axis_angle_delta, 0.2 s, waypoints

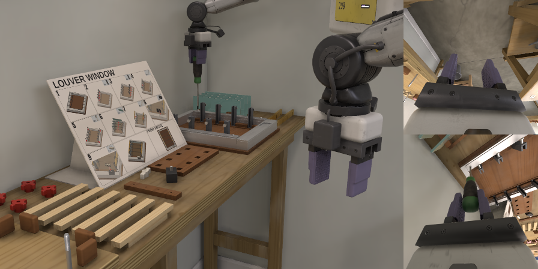R 368 -696 238, 1 0 -100, -59 81 0, 29. L 266 401 200, 0 1 -100, -57 82 0, 52. Base. Camera 527 1003 453, -10 -95 -28, -99 10 0

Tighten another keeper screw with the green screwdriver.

right position: 0.1 0.0 0.0; rotation: 0.00 0.00 1.00 17.5; gripper: 0.0
left position: 0.0 0.0 0.0
base: 0.0 0.0 0.0
